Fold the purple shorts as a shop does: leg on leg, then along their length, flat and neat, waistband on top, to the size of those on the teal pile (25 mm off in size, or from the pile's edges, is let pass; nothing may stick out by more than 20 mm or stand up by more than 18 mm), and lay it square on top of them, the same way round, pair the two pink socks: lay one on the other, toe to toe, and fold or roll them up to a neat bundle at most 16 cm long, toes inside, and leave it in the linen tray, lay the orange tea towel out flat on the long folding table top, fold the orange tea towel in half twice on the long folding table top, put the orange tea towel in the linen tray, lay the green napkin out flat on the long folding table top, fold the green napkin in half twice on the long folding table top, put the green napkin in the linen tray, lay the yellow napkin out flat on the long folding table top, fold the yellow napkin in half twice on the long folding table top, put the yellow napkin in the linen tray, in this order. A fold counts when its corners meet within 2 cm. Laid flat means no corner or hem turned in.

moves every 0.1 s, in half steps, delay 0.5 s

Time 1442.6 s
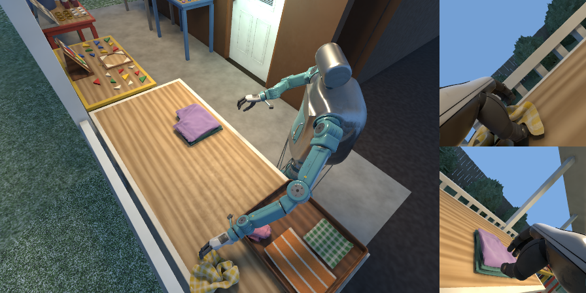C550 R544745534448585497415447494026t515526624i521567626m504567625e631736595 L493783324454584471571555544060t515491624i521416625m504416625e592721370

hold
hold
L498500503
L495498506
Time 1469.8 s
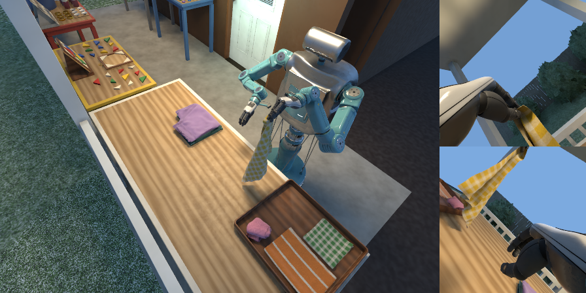C550 R544745499468585459448447432026t515526624i521567626m504567625e556736605 L559666428437563454550578537000t514459625i520449626m504451625e643707429

hold
hold
hold
hold
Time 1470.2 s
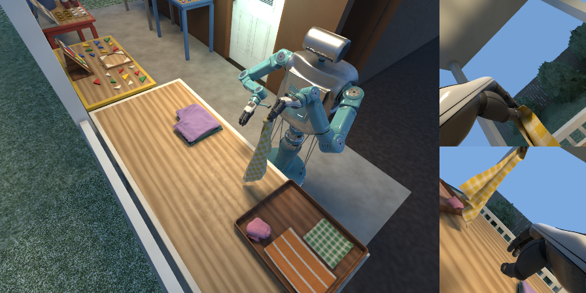C550 R544745499468585459448447433026t515526624i521567626m504567625e556736605 L559666428437563454550578537000t514459625i520449626m504451625e643707429

hold
hold
R497500498496498492500
R492500494490498483500
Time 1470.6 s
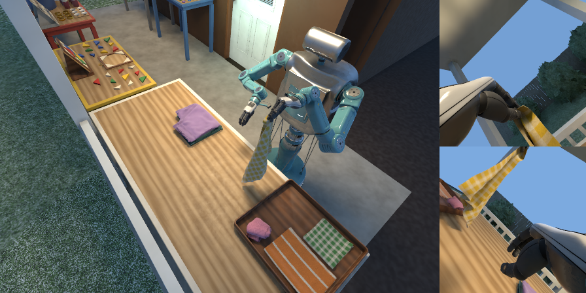C550 R544745499468585459448447432026t515526624i521567626m504567625e556736605 L559666428437562454550578537000t514459625i520449626m504451625e643707429

R490500490485496476500
R489500484483496470500
R490500480481496466500
R490500477478494466500
R492500474480494467500
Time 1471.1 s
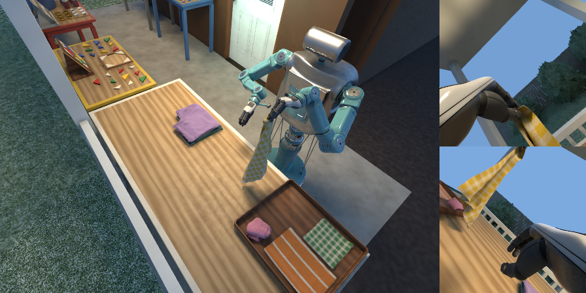C550 R544745499473586456446449434026t515526624i521567626m504567625e555735606 L559666428437562454550578537000t514459625i520449626m504451625e643707429

R494500471481496466500
R495500466481496466500
R497504465480494467500
R496504462480494467500
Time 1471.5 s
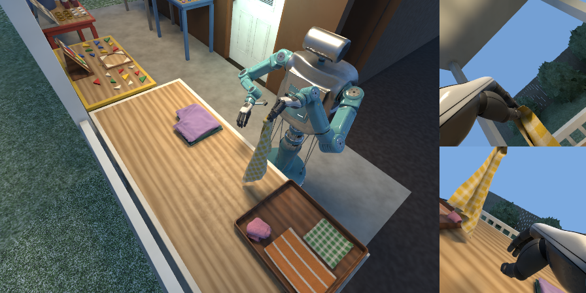C550 R543745494494582444437453438026t515526624i521567626m504567625e555735608 L559666428437563454550578537000t514459625i520449626m504451625e643707429

R497502460478496466500
R499502459479496464500e495502474
R498504456481496466500
R499506454480496467500
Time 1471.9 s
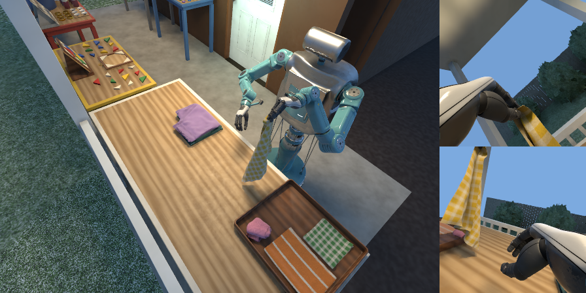C550 R542745487516573433428462442026t515526624i521567626m504567625e555736605 L559666428437563454550578537000t514459625i520449626m504451625e643707429

R502508451480494467500
R504508448481494466500
R506506442481496466500
R511506436481496466500
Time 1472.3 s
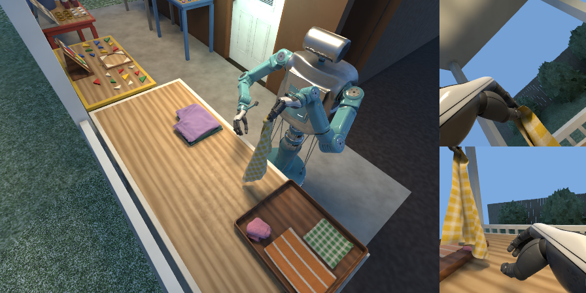C550 R542745478535555424422472444026t515526624i521567626m504567625e554736599 L559666428437563454550578537000t514459625i520449626m504451625e643707429

R513506430480496467500
R511506426480496467500
R509508424482496467500
R509504439486496475500
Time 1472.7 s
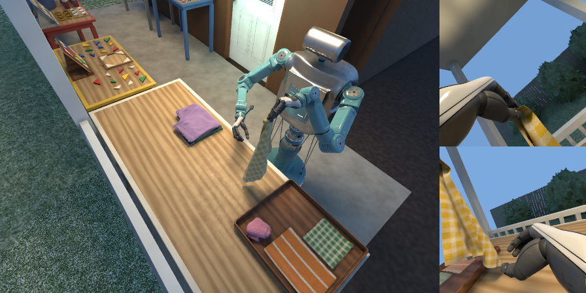C550 R544746467549533419419484444026t515526624i521567626m504567625e553736590 L559666428437563454550578537000t514459625i520449626m504451625e643707429

R510502457490498483500
R506502479494500491500
R503500492
hold
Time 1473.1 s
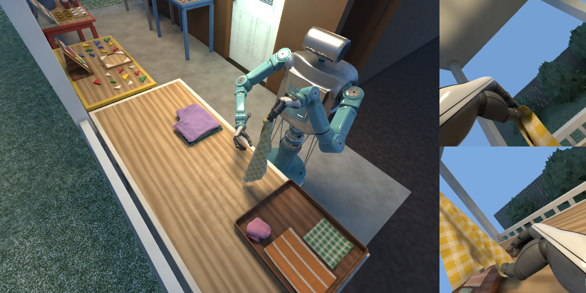C550 R547746451557509418418496443026t515526624i521567626m504567625e547727573 L559666428437563453550578537000t514459625i520449626m504451625e643707429

hold
hold
hold
R500500500i500499500
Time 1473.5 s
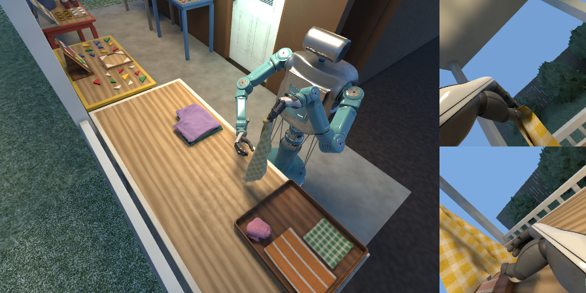C550 R548746446558500419419500442026t515526624i521567626m504567625e549725565 L559666428437562454550578537000t514459625i520449626m504451625e643707429

R503502492t500502500i500498499
R509502484t500507499i500495499m500499500
R514502475t500501500i500499500m500500501
R516502469t500505499i500496500m500498500
R517502468502500501500t500498500i500501500
R520500470t500503499i500498499
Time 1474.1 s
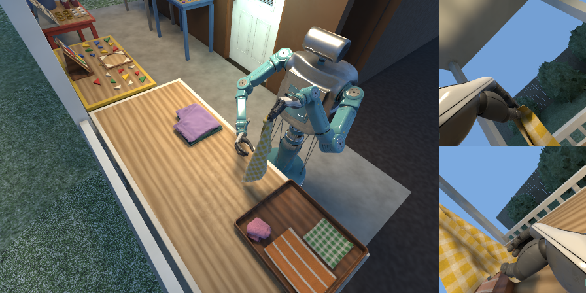C550 R548746445558500419419500442025t515527624i521566625m504567625e549725565 L559666428437562454550578537000t514459625i520449626m504451625e643707429

R523500470t500498501i500502500
R523502472
R520500477
R514500485
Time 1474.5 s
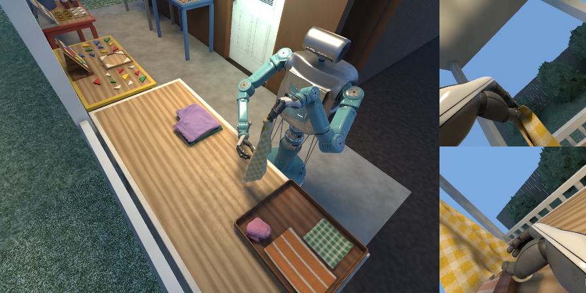C550 R551747439558500419419500442018t515531624i521563625m504565625e552726559 L559666428437563454550578537000t514459625i520449626m504451625e643707429

R506500492
hold
R500500500
hold
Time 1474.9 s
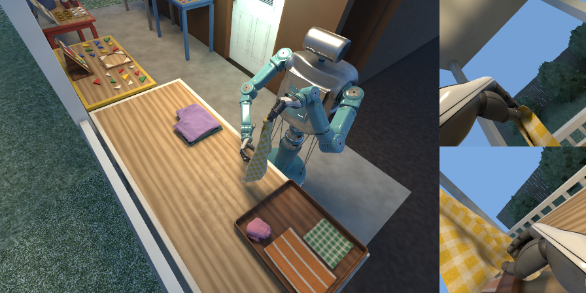C550 R556747434558501419419500442021t515529624i521565625m504565625e555727554 L559666428437563454550578537000t514459625i520449626m504451625e643707429

hold
hold
hold
hold
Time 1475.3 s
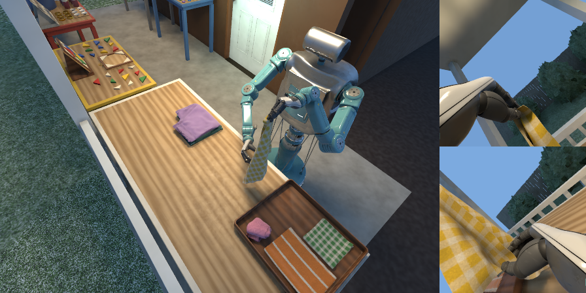C550 R557747433558501419419500442021t515529624i521565625m504565625e556727553 L559666428437562454550578537000t514459625i520449626m504451625e643707429

hold
hold
hold
hold
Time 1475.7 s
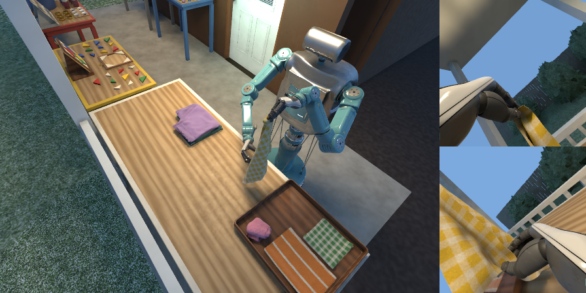C550 R557747433558501419419500442021t515529624i521565625m504565625e556727553 L559666428437563454550578537000t514459625i520449626m504451625e643707429

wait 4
Rt500505500i500497500m500496500
hold
Rt500505500i500496500m500496500
Rt500505500i500496500m500495500
Rt500505500i500496500
Rt500505500i500496500m500495500
Rt500505500i500496500m500495500
Rt500505500i500496500m500495500
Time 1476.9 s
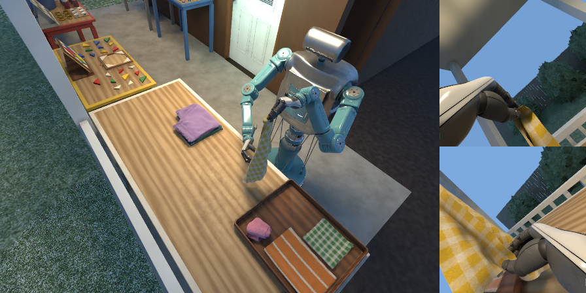C550 R557747433558501419419500442013t515534625i521562625m504561625e556727553 L559666428437562454550578537000t514459625i520449626m504451625e643707429

Rt500506500i500496500m500495500
Rt500505500i500496500m500495500
Rt500506499i500494500m500495500
Ri500493499m500495500
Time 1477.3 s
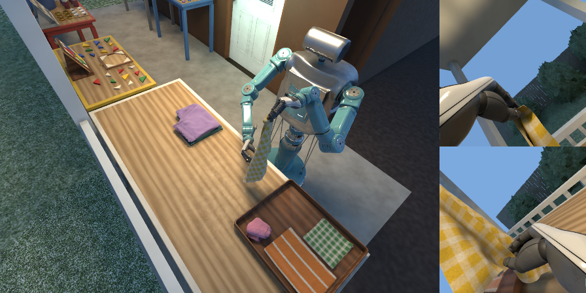C550 R557747433558501419419500442002t516539625i521557625m504555625e556727553 L559666428437563454550578537000t514459625i520449626m504451625e643707429

Rt500503499i500492498
Rt500508497m501497498
Rt501515495i499490496m501496497
Rt501521493i498487495m501494496
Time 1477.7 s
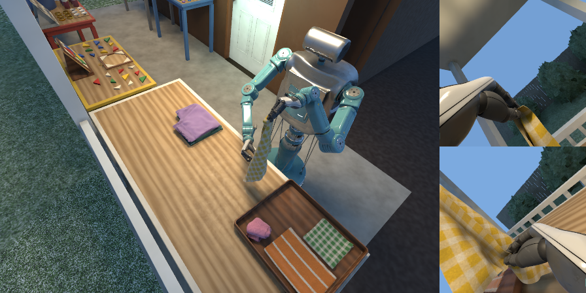C550 R557747433558501419419500442000t515541626i521555627m504550626e556727553 L559666428437563454550578537000t514459625i520449626m504451625e643707429

hold
hold
Ri498487495
hold
hold
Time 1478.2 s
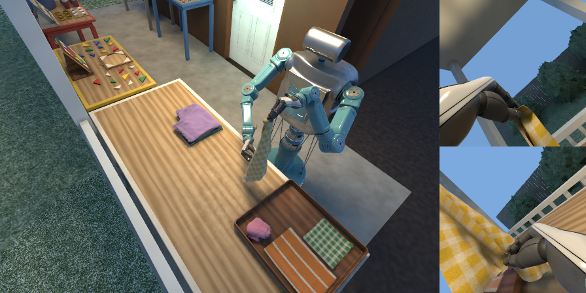C550 R557747433558501419419500442000t515540626i522553626m504548626e556727553 L559666428437562454550578537000t514459625i520449626m504451625e643707429

hold
hold
R490496513502500504500
R478488529506502509500 L498500499501500498500
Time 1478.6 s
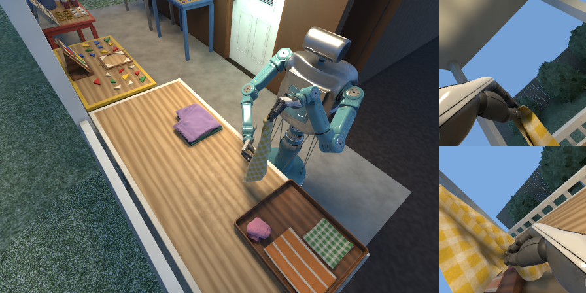C550 R557747433558501419419500442000t515541626i521553627m504548626e556727553 L559666428437563454550578537000t514459625i520449626m504451625e643707429

R465480543510504513500 L498500499502502497500
R456474552512504517500 L498500499504502495500
R453470555514504521500 L498498499504502495500
R455468553515504524500 L497498500504502495500
R455466553515504524500 L498498499504502495500
R453462555515506524500 L497498498504502495500
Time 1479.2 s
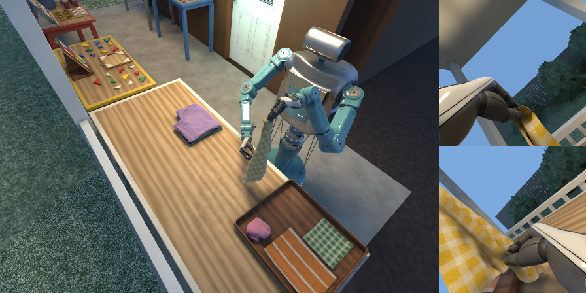C550 R553745438557507418418498443000t515541626i521553627m504548625e554729560 L559666428438564455551577538000t514459625i520449626m504451625e643707429

R456460555516506525500t502520493i499485494 L497500498502502494500
R459456554518506526500m500494497 L498500499502502494500
R460450553518506526500 L500502497505502494500
R460446550520506527500i497487495 L498502496505502494500
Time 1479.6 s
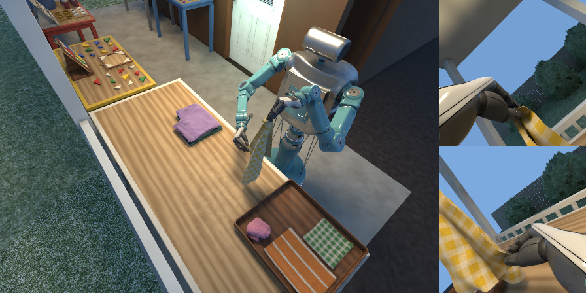C550 R543739449551525418417490445000t515541626i521553627m504548625e553733572 L558666427439567457554574539000t514459625i520449626m504451625e642705429

R459444547518506529500 L497504498505504494500
R462444547518506529500e467448530 L497506498505504494500
R465446543520506530500t502520493 L497508498505502494500
R468448539521506528500 L497510498505502494500
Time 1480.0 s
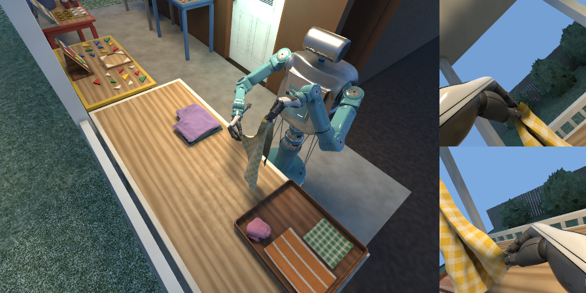C550 R533731461541544420417482447000t515542626i523552626m504547625e548730582 L558666427442570460558571540000t514459625i520449626m504451625e641704429

R471452536521508528500 L497516498503502492500
R470454533520508530500 L496520495503502492500
R473456530522508531500 L495526496505502494500
R480458527522506531500 L496530499505504494500
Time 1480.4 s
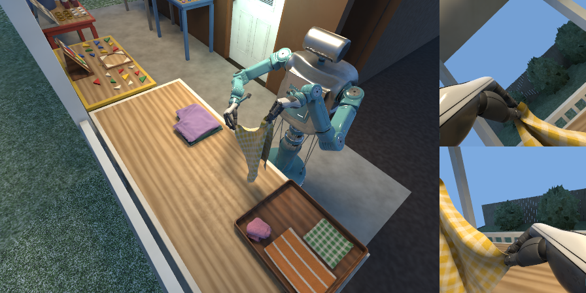C550 R525720471526562426419472448000t514542626i522552626m504547625e542720588 L557667427444575463562567541000t514459625i520449626m504451625e641703429

R481458526522506531500 L497532498505504494500
R480458523522508531500 L498534499505502494500
R482458517520508530500 L498536499505502494500
R488458513520508530500 L497542498505504494500
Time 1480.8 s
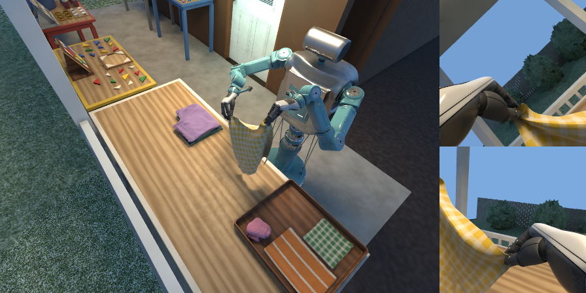C550 R518710478507576435423463448000t514542626i522552626m504547625e538711590 L557672426447578467566562542000t514459625i520449626m504451625e641704429

R490452510522508531500 L497546498505504494500
R492450507521506528500e491452478 L497548498503502492500
R495458504518504523500 L498540499502502494500
R496468502512504517500 L498530499504502495500
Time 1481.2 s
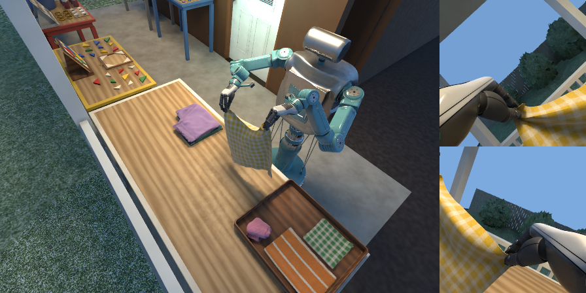C550 R513702484486584448430454445000t514542626i522552626m504547625e535703589 L556679426451582470570558542000t514459625i520449626m504451625e642707430

R499482502 L500514500
L500506500
hold
hold
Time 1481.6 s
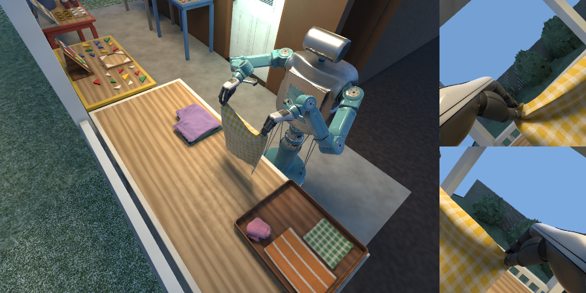C550 R511693486466586461437449441000t514542626i522552626m504547625e534695585 L556688426454585473573553542000t514459625i520449626m504450625e645712430

hold
hold
hold
hold
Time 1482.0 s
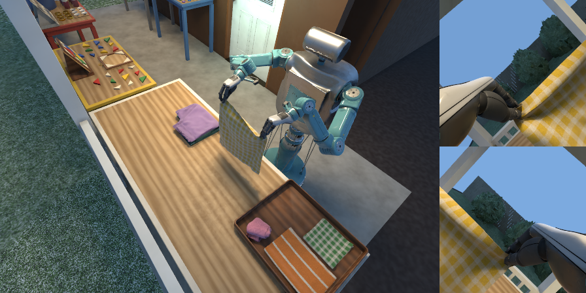C550 R510690486463585464438448441000t514542626i522552626m504547625e534693584 L556690426455585475574552543000t514459625i520449626m504450625e645713430

hold
L498498499
hold
L498500499
